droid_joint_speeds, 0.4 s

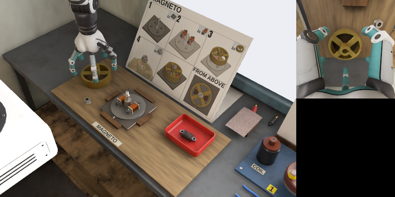R joints -33 61 88 0 32 -94, 538 315 78, -1 0 -100, -60 80 0, 131, tips 0 -74 147, 70 -23 147, 43 60 147, -43 60 147, -70 -23 146. Torso joints 849. Camera 40 -462 817, 49 50 -71, 70 -71 -1

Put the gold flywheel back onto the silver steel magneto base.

[0.00, 0.11, -0.07, 0.00, -0.04, 0.00, 0.17, 0.000, 0.000, 0.000, 0.000, 0.000, 0.000, 0.000, 0.000, 0.000, 0.000, 0.000, 0.000, 0.000, 0.000, 0.000, 0.000]
